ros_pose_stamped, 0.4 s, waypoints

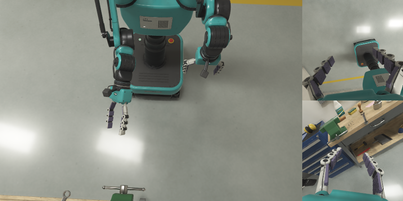R 732 -138 983, 88 -12 -46, -40 -73 -56, 72. L 479 199 993, 0 0 -100, 0 -100 0, 116. Camera 898 7 1845, -31 -1 -95, -5 100 0
right_pose: {position: {x: 0.7322, y: -0.1377, z: 0.9827}, orientation: {x: -0.784, y: 0.343, z: -0.499, w: 0.139}}
right_gripper: {position: 0.0716}
left_pose: {position: {x: 0.4786, y: 0.1991, z: 0.9925}, orientation: {x: -1.000, y: 0.000, z: 0.001, w: 0.000}}
left_gripper: {position: 0.1160}

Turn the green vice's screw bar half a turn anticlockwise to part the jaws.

right_pose: {position: {x: 0.8764, y: -0.0956, z: 0.9505}, orientation: {x: -0.626, y: 0.376, z: -0.604, w: 0.320}}
left_pose: {position: {x: 0.4786, y: 0.1990, z: 0.9924}, orientation: {x: -1.000, y: 0.000, z: 0.000, w: 0.000}}
